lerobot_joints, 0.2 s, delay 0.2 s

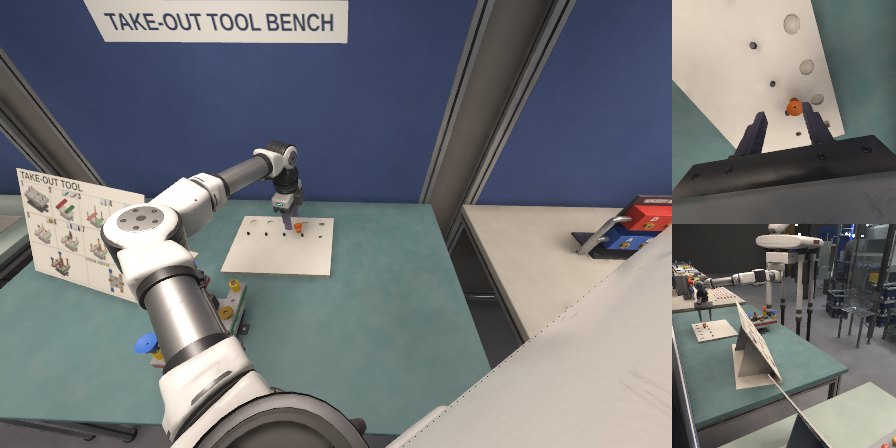R joints -18 97 100 76 81 82 76, 815 -202 82, 0 0 -100, 73 -68 -1, 49. Torso joints 683. Base. Camera 242 -40 628, 62 -35 -70, -49 -87 0
{"j1.pos": -17.9, "j2.pos": 97.0, "j3.pos": 100.3, "j4.pos": 76.1, "j5.pos": 80.5, "j6.pos": 82.1, "j7.pos": 76.4, "grip.pos": 45, "t1.pos": 682.8, "forward.pos": 0.0, "left.pos": 0.0, "turn_left.pos": 0.0}

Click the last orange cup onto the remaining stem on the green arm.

{"j1.pos": -14.9, "j2.pos": 95.6, "j3.pos": 101.1, "j4.pos": 73.0, "j5.pos": 81.4, "j6.pos": 81.1, "j7.pos": 76.4, "grip.pos": 45, "t1.pos": 682.8, "forward.pos": 0.0, "left.pos": 0.0, "turn_left.pos": 0.0}
